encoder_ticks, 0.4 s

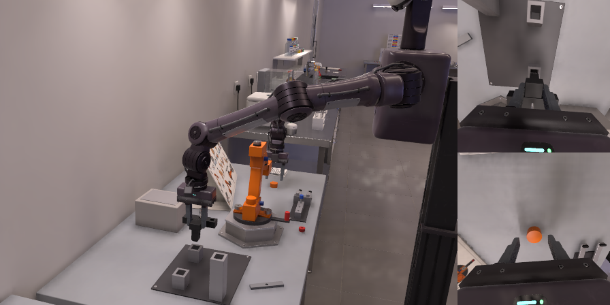R joints 66 34 -99 36 -60 16 0, 556 -356 846, -3 18 -98, -100 -9 1, 59. L joints 83 32 -123 41 -58 25 23, 606 385 932, 1 -5 -100, 100 9 0, 35. Torso joints 879. Base. Camera 98 1473 1525, 34 -90 -29, -93 -36 4
2794,2429,916,2452,1364,2233,2051,59,2994,2412,651,2513,1387,2332,2306,35,879,0,0,2048

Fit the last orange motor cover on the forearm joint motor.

2793,2426,916,2452,1368,2226,2054,62,2994,2411,651,2511,1386,2334,2305,0,879,0,0,2048
